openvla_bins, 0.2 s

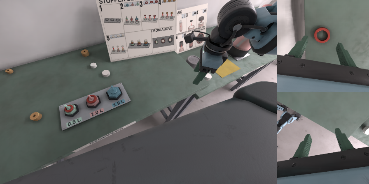R 237 -68 447, 0 54 84, 33 -79 52, 60. L -699 126 397, 0 54 84, 93 -30 20, 72. Base. Camera 458, 0 -54 -84

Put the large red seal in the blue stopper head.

128 128 128 128 128 128 139 126 134 137 128 128 128 166 128 128 128
